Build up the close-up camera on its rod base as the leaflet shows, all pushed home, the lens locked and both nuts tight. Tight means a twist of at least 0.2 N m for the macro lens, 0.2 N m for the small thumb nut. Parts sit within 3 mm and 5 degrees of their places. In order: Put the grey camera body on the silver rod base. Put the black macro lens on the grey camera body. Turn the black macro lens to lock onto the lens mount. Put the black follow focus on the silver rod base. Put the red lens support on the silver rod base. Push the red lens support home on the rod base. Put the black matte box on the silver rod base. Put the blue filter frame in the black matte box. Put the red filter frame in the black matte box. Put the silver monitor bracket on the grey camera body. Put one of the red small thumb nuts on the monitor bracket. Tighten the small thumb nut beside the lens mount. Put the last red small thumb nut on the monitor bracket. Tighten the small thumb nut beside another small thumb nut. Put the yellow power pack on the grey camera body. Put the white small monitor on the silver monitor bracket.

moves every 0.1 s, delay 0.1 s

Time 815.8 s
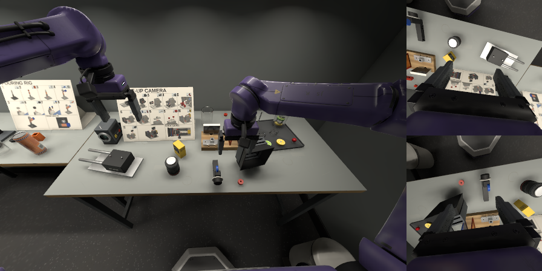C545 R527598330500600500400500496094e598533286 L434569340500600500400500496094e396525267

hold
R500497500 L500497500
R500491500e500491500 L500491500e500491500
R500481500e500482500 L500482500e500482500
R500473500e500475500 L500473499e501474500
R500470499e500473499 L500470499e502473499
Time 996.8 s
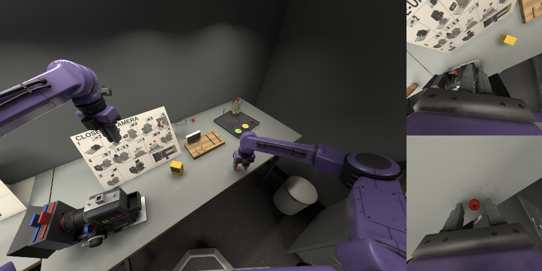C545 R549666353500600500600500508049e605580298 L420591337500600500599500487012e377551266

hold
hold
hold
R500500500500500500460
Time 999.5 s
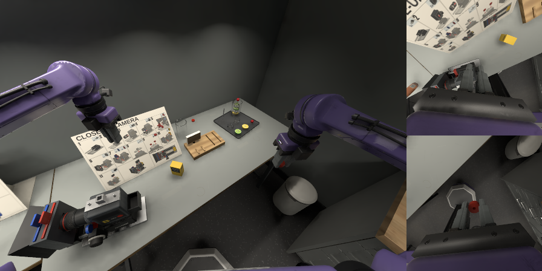C545 R566601319500600500600500508025e628563265 L420591337500600500599500487012e376551267

hold
B500500501
B500500510
B500500526
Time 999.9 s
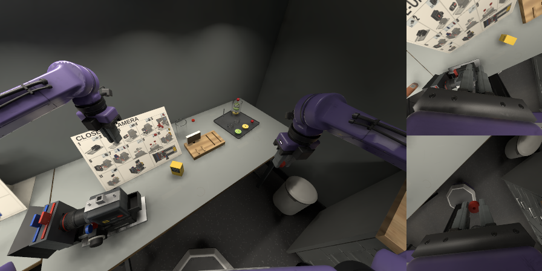C545 R566601318500600500600500508025e628563265 L420591337500600500599500487012e377551267

B500500543
R497500500 L497501499 B500500557
B500500565
L497500499 B500500566
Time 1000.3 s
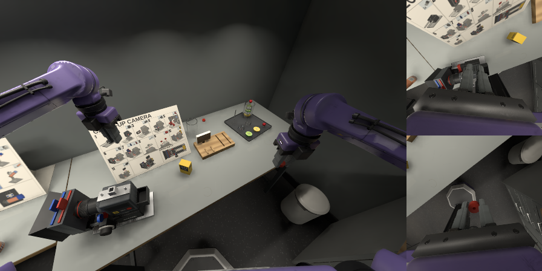C545 R565601318500600500600500508025e627563265 L420591337500600500599500487012e376551266

L499499499 B500500561
R501500500 B500500550
L502499500 B500500535
B500500517
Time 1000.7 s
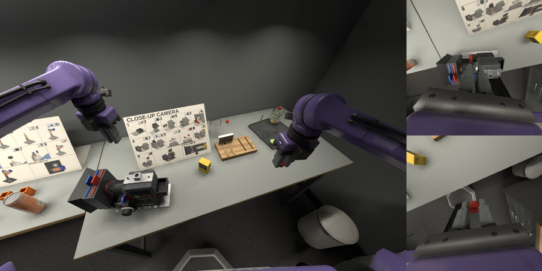C545 R565601319500600500600500508025e628563265 L419591337500600500599500487012e377551266

R502500500 L502500501 B504500510
R502500499 L503500501 B512500516
R501500501 L501500501 B522501532
B531501547
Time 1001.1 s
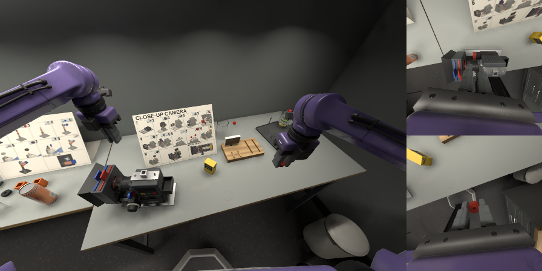C545 R565601319500600501600500508025e627563266 L420591337500600501599500487012e376551268

L496503504 B539502557
L496503503 B545503566
R498500502 B548503573
B550503574
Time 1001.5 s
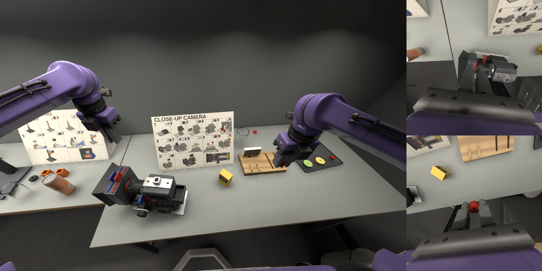C545 R565601319500600500600500508025e628563265 L420591337500600500599500487012e376551266

B549503573
B547503570
B542503563
B535502552
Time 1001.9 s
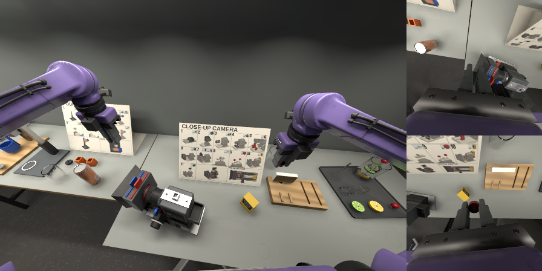C545 R565601319500600500600500508025e627563265 L419591337500600500599500487012e376551266

R500499497 B527501539
B517501524
R503499495 L503497497 B507501511
hold
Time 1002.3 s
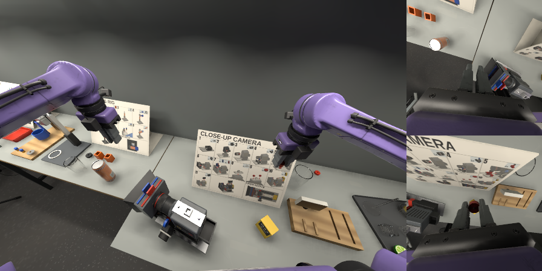C545 R565601318500600500600500508025e628563264 L420592337500600500599500487012e377551265

hold
hold
hold
L499502502
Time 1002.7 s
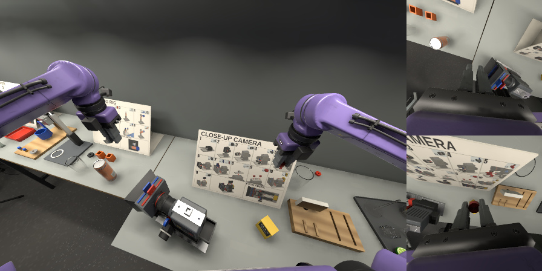C545 R565601319500600500600500508025e628563265 L420591337500600500599500487012e376551267

hold
hold
hold
R487498497500494500500 B500500500
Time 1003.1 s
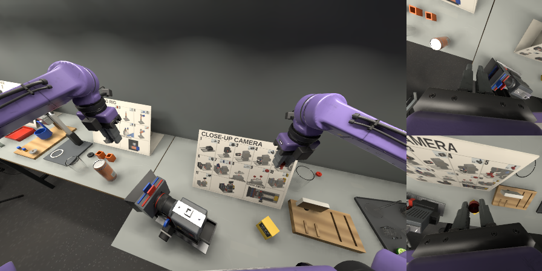C545 R566601318500600500600500508025e628563265 L420591337500600500599500487012e377551266

R472497496500487500500
R452495492500478500500
R438494488500472500500
R429493483500468500500
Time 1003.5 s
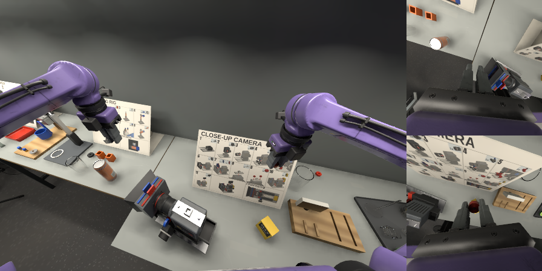C545 R557600317500600500598500522025e625559270 L420591337500600500599500487012e376551266

R427494480500467500500e460477546
R428496478500466501500
R428497477499466501500
R429499475499466501500
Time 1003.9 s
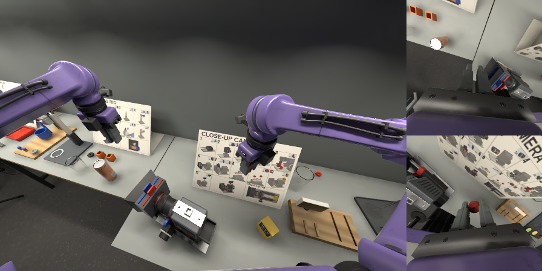C545 R532598311502600500581498558025e611550286 L420591337500600500599500487012e377551267

R429501474499467501500e441492538
R430505472500467502500e438499535
R431508471500466502500e434505531
R433514471500466501500e432510527
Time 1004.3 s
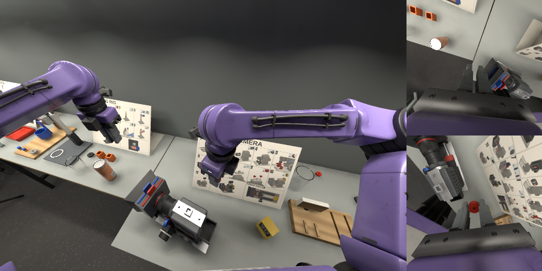C545 R506598302502600500550499587025e589546300 L420591337500600500599500487012e377551266

R437521472500467501500e432517522
R449529478499470501500e444525518
R464533485499475501500e459529513
R481530492500484502500e479527509
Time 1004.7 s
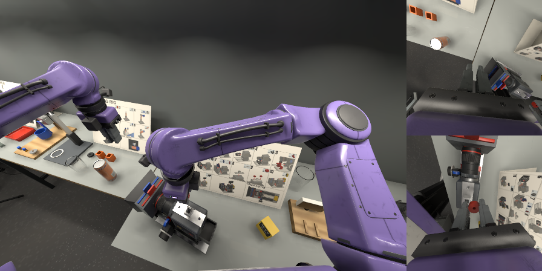C545 R484605292502600500511500599025e565550309 L420591337500600500599500487012e377551267

R493524497
R499514500
R501506500500500500500
R500501500
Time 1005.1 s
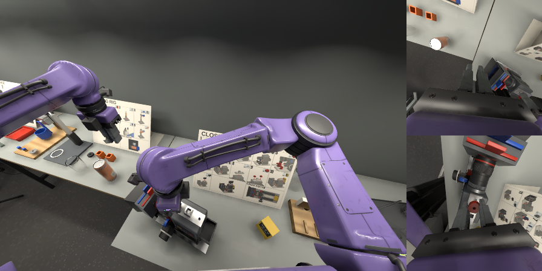C545 R479614290500600500497500600025e560558311 L420591337500600500599500487012e376551266

hold
hold
hold
R501502501
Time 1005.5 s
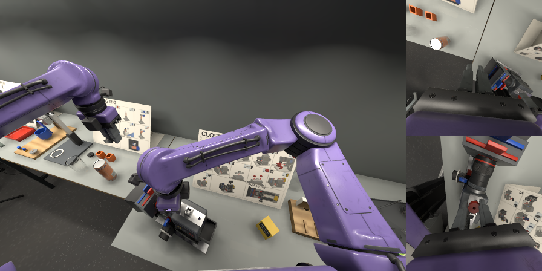C545 R479615290501600500497500600025e560558311 L420591337500600500599500487012e377551267

R501505501
R501506501
R501506501
R501505500
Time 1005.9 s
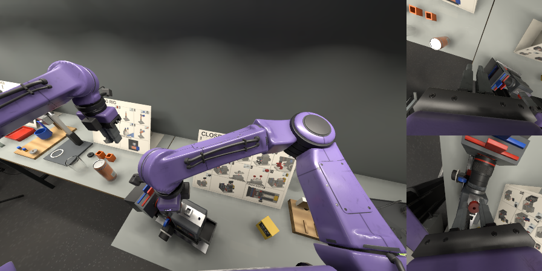C545 R479616290501600500497500600025e560559311 L420591337500600500599500487012e377551267

R501505500
R500505499
R500505500
R500505500
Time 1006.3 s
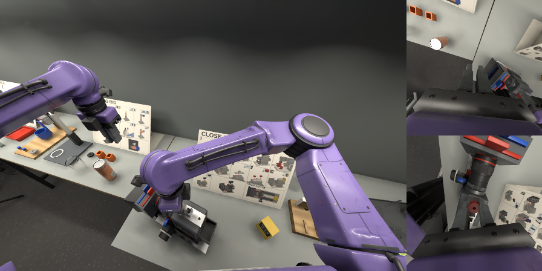C545 R479618290501600500498500600025e560560312 L420591337500600500599500487012e377551267

R500505500500500501500
R500504500
hold
R500500500
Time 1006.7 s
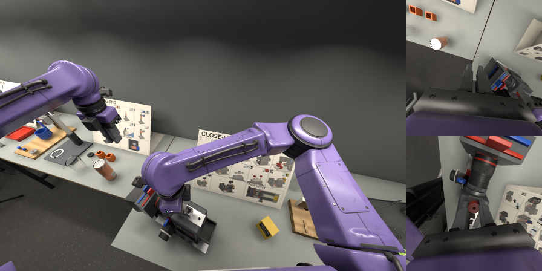C545 R479619290500600500497500600025e560561312 L420591337500600500599500487012e376551267

hold
hold
hold
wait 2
R500500500500524500500
